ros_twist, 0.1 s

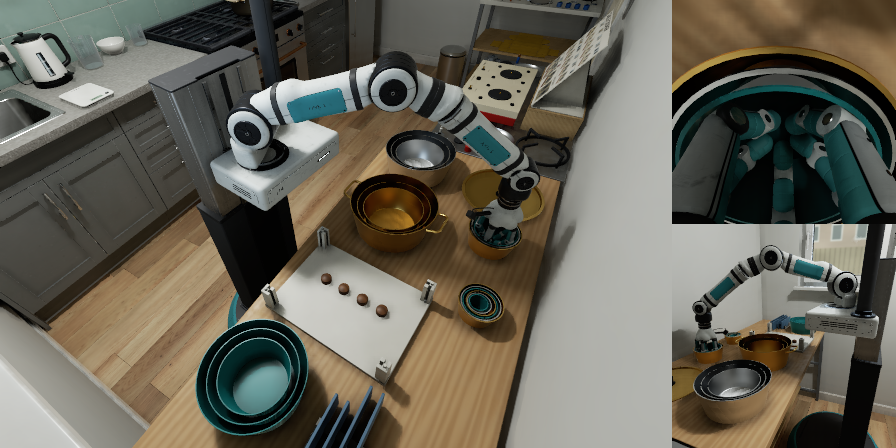R 655 333 26, 1 1 -100, 16 99 1, 14, tips 0 -19 147, 15 -5 145, 8 11 146, -8 10 145, -19 -5 145. Base. Camera 706 -472 835, -43 52 -74, 79 61 -3

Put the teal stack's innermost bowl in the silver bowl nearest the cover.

twist: {linear: {x: 0.000, y: 0.000, z: 0.000}, angular: {x: 0.00, y: 0.00, z: 0.00}}
gripper: {position: 0.012}
thumb: {thumb_x: 0.000, thumb_y: 0.014, thumb_z: 0.000}
index: {index_x: -0.021, index_y: 0.008, index_z: 0.001}
middle: {middle_x: -0.012, middle_y: -0.008, middle_z: -0.005}
ring: {ring_x: 0.000, ring_y: 0.000, ring_z: 0.000}
little: {little_x: 0.000, little_y: 0.000, little_z: 0.000}
cmd_vel: {linear: {x: 0.000, y: 0.000}, angular: {z: 0.00}}
